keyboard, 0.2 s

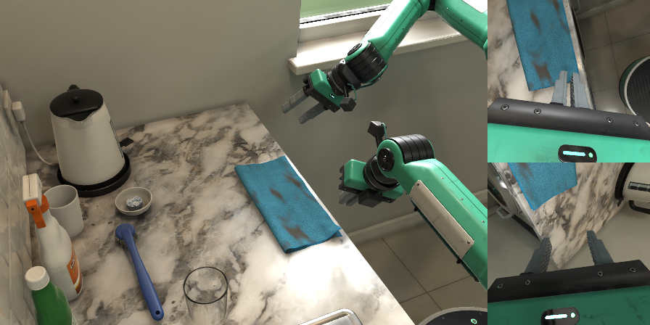R 126 645 985, -71 70 8, -69 -67 -27, 56. L 212 678 711, -28 86 41, 95 32 -2, 7. Camera 1697, 0 63 78, 100 0 0

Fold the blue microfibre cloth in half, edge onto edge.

L> a4 f10 s1 k3 q3 l4 x3
